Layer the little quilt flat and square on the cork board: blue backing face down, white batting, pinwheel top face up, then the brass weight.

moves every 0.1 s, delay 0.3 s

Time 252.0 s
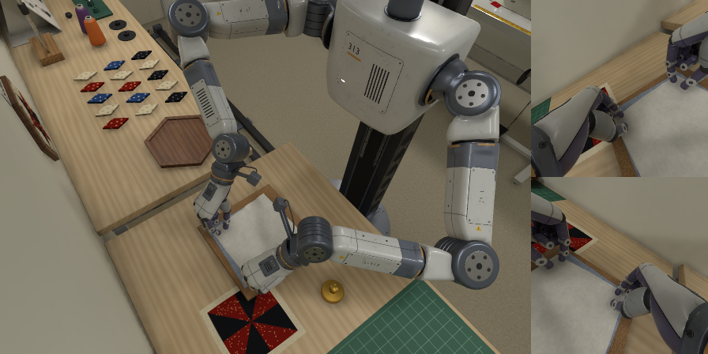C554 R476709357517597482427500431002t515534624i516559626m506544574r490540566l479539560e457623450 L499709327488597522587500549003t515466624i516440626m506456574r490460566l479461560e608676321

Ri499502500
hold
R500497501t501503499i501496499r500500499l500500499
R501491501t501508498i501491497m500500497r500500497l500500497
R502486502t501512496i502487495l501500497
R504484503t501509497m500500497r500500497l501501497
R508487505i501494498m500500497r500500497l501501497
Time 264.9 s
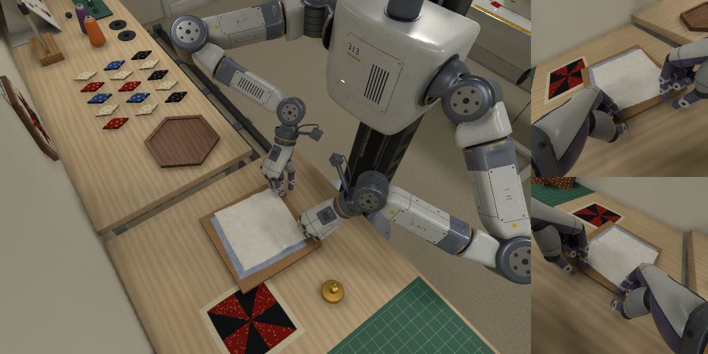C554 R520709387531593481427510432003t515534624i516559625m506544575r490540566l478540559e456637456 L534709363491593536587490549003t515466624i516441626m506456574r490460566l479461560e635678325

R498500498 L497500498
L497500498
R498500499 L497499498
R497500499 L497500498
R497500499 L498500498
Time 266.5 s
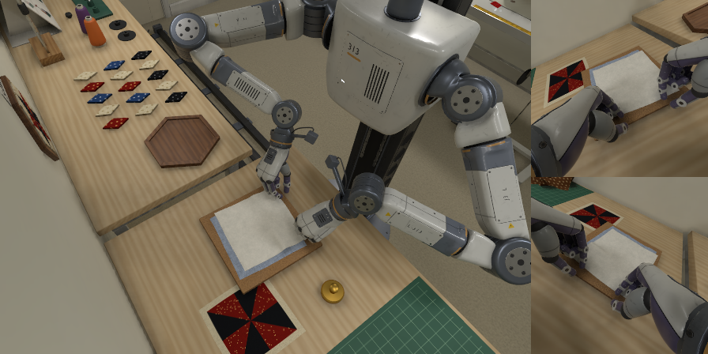C554 R517710385531593481427510432002t515534624i516558625m506544575r490540566l478540559e456636457 L531709361491593536587490549003t515466624i516441626m506456574r490460566l479461560e633678325

R498500498i499503501 L497500498
R497501498i499503501
R498501499i499503501 L498500499
hold
Ri499504501
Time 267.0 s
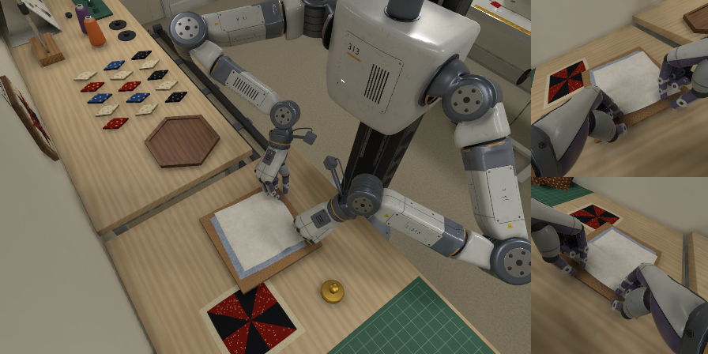C554 R516709384531593481427510432002t515534624i516558625m506544575r490540566l478540559e456636457 L530709361491593536587490549003t515466624i516441626m506456574r490460566l479461560e632678324

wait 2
R502501501i499504500 L502500501
R504500503 L504500502
R506498504i499504500 L504498503
R505495503 L503494502
R503491502i500499500 L501490501
R500488501i500498500 L500487499
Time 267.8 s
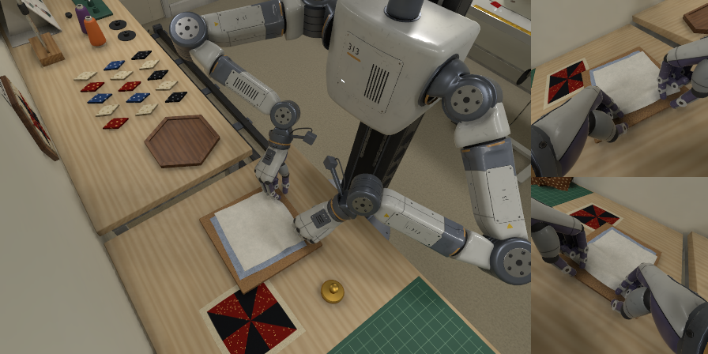C554 R517709385531593481427510432004t515534624i515561626m506544575r490540566l478540559e456636457 L531709361491593536587490549003t515466624i516441626m506456574r490460566l479461560e633678324

R497488500i500498500e499487502 L498488498
R496490499i500498500 L497491497
R495493498 L497494497
R496496499 L498496497
L499497498
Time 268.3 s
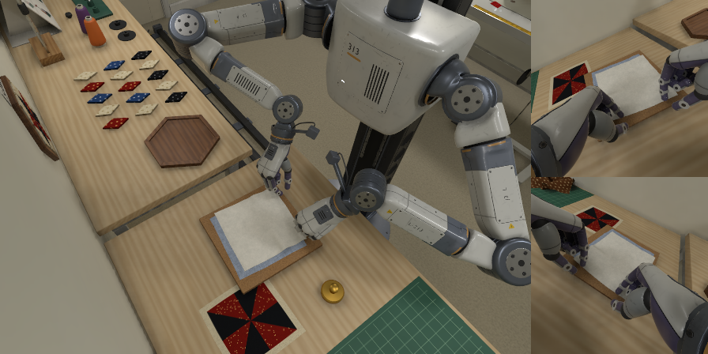C554 R517705386531593481427510432003t515534624i515560626m506544575r490540566l478540559e455632458 L531704361491593536587490549003t515466624i516441626m506456574r490460566l479461560e631676323

hold
hold
hold
R496500499500501502500t500488500i500512500 L497501496498501501500t500511500i500488500
R492499498499502505500t500484500i500516500 L494501492495503503500t500515500i500484500
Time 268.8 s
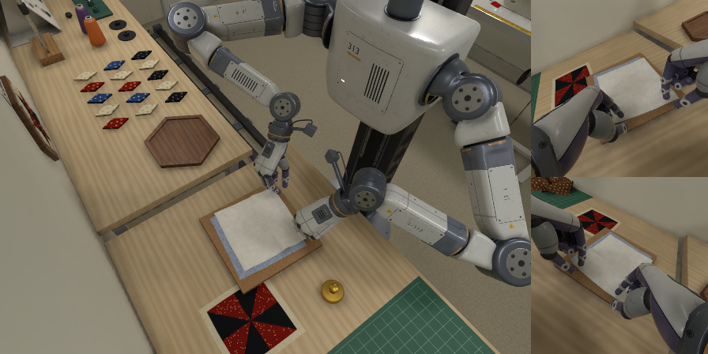C554 R516703385531593481427510432003t515534624i516559626m506544575r490540566l478540559e455631459 L530702360491593536587490549003t515466624i516441626m506456574r490460566l479461560e630676323

R487499496499504508500t500487500 L490500489493505504500
R486499496499506510500 L489500488491506505500i499494500
R486500496499506510500i499501500 L489501488492505505500
R488500497499505509500 L491501488493504504500
R491500498500503506500 L494501491495503503500
R494500499500502504500 L496500495496503502500
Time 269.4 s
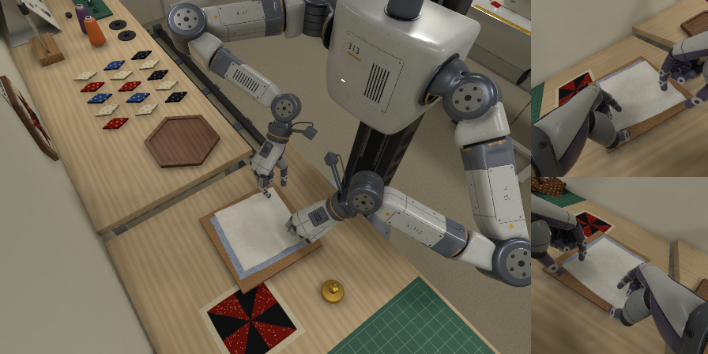C554 R510703384519596478423501437026t515519624i516575626m506544575r490540566l478540559e456631455 L526703355488596527590499543025t515481624i515425626m506456574r490460566l479461560e630675322

R496503500 L498503498
R498506500 L499505499499500501500
R499507500 L500506500
R500506500 L500506501
hold
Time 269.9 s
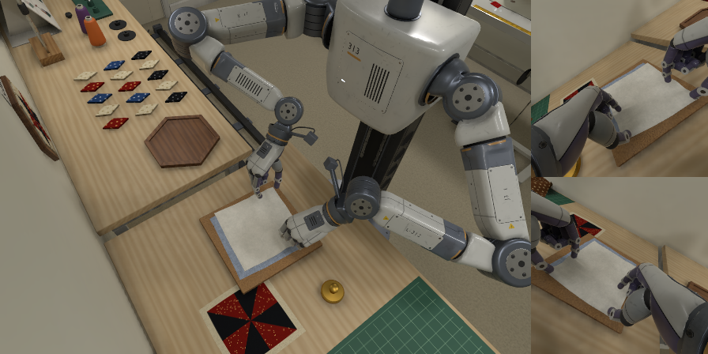C554 R507704383511597477420494440026t515518624i515575626m506544575r490540566l478540559e456631453 L524704352486597521592505539026t515481624i515425626m506456574r490460566l479461560e630675322

hold
hold
R500503500499500502500 L500503499499500501500
R500505500498500503500 L500506499499501503500e505500500
R500507500498500503500 L500508499499501503500
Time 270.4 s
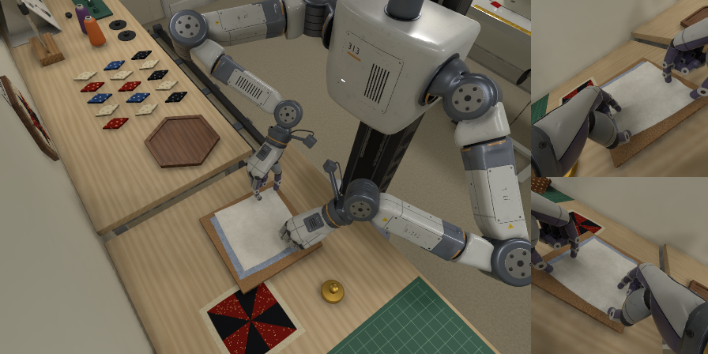C554 R506706383511597477420494440026t515518624i515575626m506544575r490540566l478540559e456632453 L524705352485597521592506540026t515481624i515425626m506456574r490460566l479461560e630676323

R500507500 L500506499499500502500
R500505500 L499504500
R500504500 L500504501
L500503501
hold
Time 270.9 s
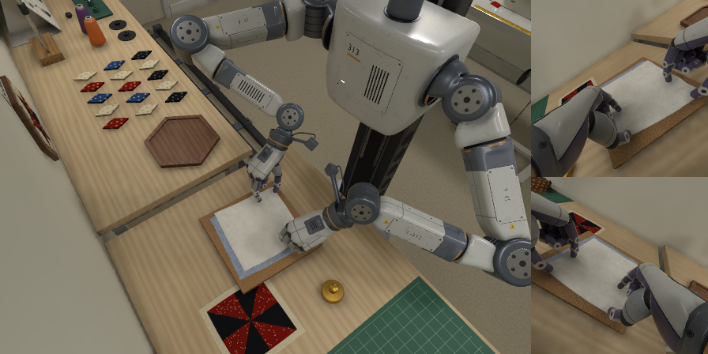C554 R506708383508596475421490440026t515518624i515575626m506544575r490540566l478540559e457635452 L523708352482596519592509539026t515481624i515425626m506456574r490460566l479461560e632677323

R501500500 L501502501
R502500501 L502502501
R504500502 L503501502
R505500503 L504501503
R505500503 L505501503t499503501
R505500503 L505501502
